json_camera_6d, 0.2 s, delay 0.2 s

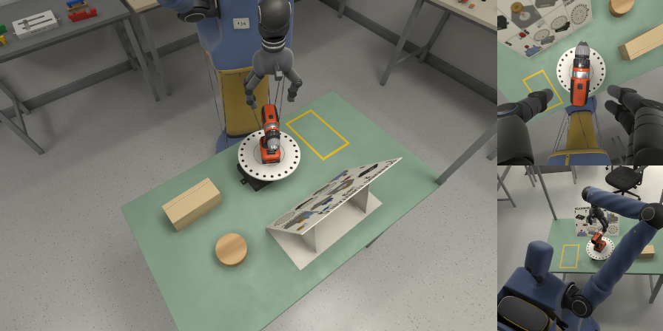R 72 -209 873, 5 56 83, -100 10 -1, 95, tips 0 -60 176, 15 58 178, -15 58 178. Base. Camera 1853, -3 -55 -83
{"arm": {"position": [0.072, -0.209, 0.873], "rotation": [0.085, 0.823, -0.562, -0.995, 0.096, -0.009], "gripper": 0.095, "thumb": [0.000, -0.060, 0.176], "index": [0.015, 0.058, 0.178], "middle": [-0.015, 0.058, 0.178]}, "base": [0.000, 0.000, 0.000]}

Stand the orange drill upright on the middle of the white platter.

{"done": true}
